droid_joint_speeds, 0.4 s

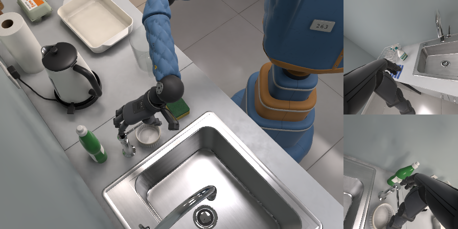R joints 104 72 -111 89 57 -88 94, 482 -595 1037, -11 -3 -99, 26 -97 0, 96, tips 17 -13 122, 29 106 123, 6 107 125, -18 107 121. L joints 121 13 -85 105 -97 95 -88, 431 -21 1260, 0 0 -100, -100 0 0, 96, tips 17 13 122, 29 -106 123, 6 -107 125, -18 -107 121. Torso joints 425. Camera 872 -413 1910, -45 -9 -89, -11 99 -4

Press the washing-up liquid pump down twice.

[-0.17, -0.04, -0.02, -0.07, -0.04, 0.16, 0.09, 0.00, 0.000, 0.000, 0.000, 0.000, 0.000, 0.000, 0.000, 0.000, 0.000, 0.000, 0.000, 0.000, 0.00, -0.01, 0.00, -0.01, 0.00, 0.00, 0.00, 0.00, 0.000, 0.000, 0.000, 0.000, 0.000, 0.000, 0.000, 0.000, 0.000, 0.000, 0.000, 0.000, 0.000]
